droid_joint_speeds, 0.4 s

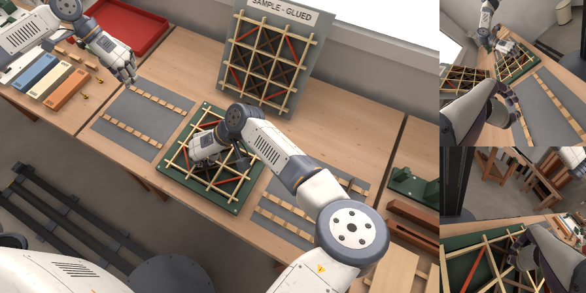R joints 91 19 -106 82 135 -63 -82, 474 28 32, -4 4 -100, -63 78 6, 0, tips 15 37 125, 16 53 126, 7 44 69, -10 40 61, -20 38 54. L joints 91 62 -87 76 125 -84 -75, 550 349 138, 0 0 -100, -2 100 0, 17, tips 15 -31 124, 24 -62 125, 6 -62 125, -10 -40 66, -21 -39 59. Torso joints 649. Camera 262 -196 740, 36 27 -89, 52 -85 -5

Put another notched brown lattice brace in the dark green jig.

[0.02, -0.01, -0.05, 0.00, 0.04, 0.03, -0.03, 1.00, 0.000, 0.000, 0.000, 0.000, 0.000, 0.000, 0.000, 0.000, 0.000, 0.000, 0.000, 0.000, 0.000, 0.000, 0.000, -0.01, 0.00, 0.00, 0.00, 0.00, 0.01, -0.01, 0.83, 0.000, 0.000, 0.000, 0.000, 0.000, 0.000, 0.000, 0.000, 0.000, 0.000, 0.000, 0.000, 0.000, 0.000, 0.000, 0.005]
